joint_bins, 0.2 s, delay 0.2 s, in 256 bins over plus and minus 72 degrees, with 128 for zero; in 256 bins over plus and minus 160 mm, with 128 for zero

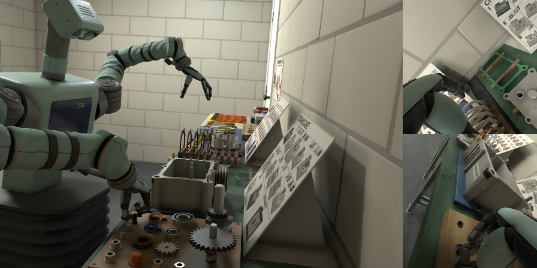R joints 67 81 -65 131 99 -50 9, 401 -159 890, 0 0 -100, 36 93 0, 6, tips 14 26 91, 15 53 92, 6 36 62. L joints 88 136 -57 128 130 -79 53, 353 423 1132, 0 0 -100, -99 -16 0, 81, tips 13 10 103, 18 -89 104, 3 -90 105. Torso joints 200. Camera 741 -872 1241, -26 95 -18, 96 28 6

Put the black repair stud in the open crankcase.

128 128 128 128 128 128 128 1 128 129 128 128 126 128 128 128 128 128 128 128 128 128 128 128 255 128 128 128 128 128 128 128 128 128 128
